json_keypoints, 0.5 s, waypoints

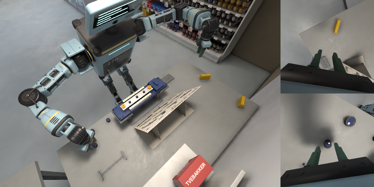R 457 -489 49, 0 0 -100, -60 80 0, 45. L 500 460 247, 0 1 -100, 79 -61 -1, 36. Base. Camera 833 -331 887, -46 32 -83, 64 76 -7
{"right": {"points": [456.9, -488.6, 169.1, 476.3, -514.9, 49.2, 436.9, -462.8, 49.1]}, "left": {"points": [499.6, 458.2, 366.7, 521.6, 442.7, 246.5, 477.7, 476.7, 246.9]}, "base": [0.0, 0.0, 0.000]}

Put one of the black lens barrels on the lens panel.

{"right": {"points": [456.4, -486.9, 138.2, 475.8, -513.2, 18.2, 436.4, -461.1, 18.2]}, "left": {"points": [499.9, 457.8, 366.5, 521.8, 442.3, 246.3, 478.0, 476.3, 246.7]}, "base": [0.2, 0.0, 0.000]}
